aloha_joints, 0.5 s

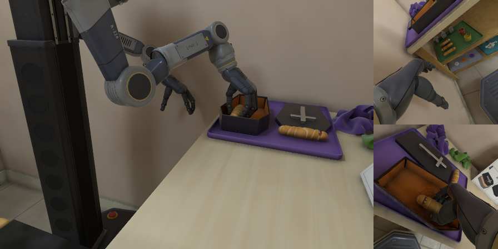R joints -30 28 -24 80 -16 -91 62, 445 77 835, -12 3 -99, 97 -19 -12, 29, tips 15 24 124, 21 67 126, 4 68 124, -12 68 121, -28 66 109. L joints 0 -54 19 119 40 -35 -39, 209 260 762, 0 0 -100, -100 9 0, 96, tips 15 12 123, 21 -106 124, 4 -106 125, -13 -107 122, -28 -104 102. Torso joints 609. Base. Camera 423 -705 1102, -16 91 -38, 98 18 2
[0.004, -0.948, 0.324, 2.076, 0.705, -0.606, -0.676, 1.00, 0.015, 0.012, 0.123, 0.021, -0.106, 0.124, 0.004, -0.106, 0.125, -0.013, -0.107, 0.122, -0.028, -0.104, 0.102, -0.525, 0.488, -0.412, 1.392, -0.275, -1.596, 1.074, 0.30, 0.015, 0.024, 0.124, 0.021, 0.067, 0.126, 0.004, 0.068, 0.124, -0.012, 0.068, 0.121, -0.028, 0.066, 0.109, 0.609, 0.000, 0.000, 0.000]

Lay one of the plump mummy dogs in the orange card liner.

[0.004, -0.948, 0.324, 2.076, 0.705, -0.605, -0.677, 1.00, 0.015, 0.012, 0.123, 0.021, -0.106, 0.124, 0.004, -0.106, 0.125, -0.013, -0.107, 0.122, -0.028, -0.104, 0.102, -0.526, 0.482, -0.413, 1.386, -0.278, -1.586, 1.079, 0.14, 0.016, 0.037, 0.121, 0.020, 0.060, 0.124, 0.005, 0.065, 0.123, -0.013, 0.066, 0.121, -0.028, 0.066, 0.109, 0.609, 0.000, 0.000, 0.000]
